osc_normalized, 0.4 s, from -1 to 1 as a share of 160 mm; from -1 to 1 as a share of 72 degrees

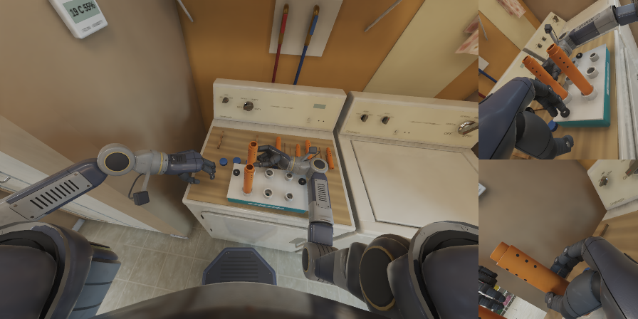R 451 -54 1067, -35 93 0, 93 35 1, 25, tips 14 26 124, 23 67 125, 6 67 125, -10 42 56, -22 42 51. L 355 117 1101, 9 -26 -96, -33 90 -27, 35, tips 15 -22 125, 24 -72 126, 7 -72 126, -10 -40 66, -21 -39 60. Base. Head 0 55. Camera 105 1 1564, 57 0 -82, 0 -100 0

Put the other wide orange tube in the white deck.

[0.002, 0.004, -0.042, 0.000, 0.000, 0.000, 0.78, 0.000, 0.000, 0.000, 0.000, 0.000, 0.000, 0.000, 0.000, 0.000, 0.000, 0.000, 0.000, 0.000, 0.000, 0.000, 0.000, 0.000, 0.000, 0.000, 0.000, 0.000, 0.26, 0.000, 0.000, 0.000, 0.000, 0.000, 0.000, 0.000, 0.000, 0.000, 0.000, 0.000, 0.000, 0.000, 0.000, 0.000, 0.000, 0.000, 0.000, 0.000, 0.000]
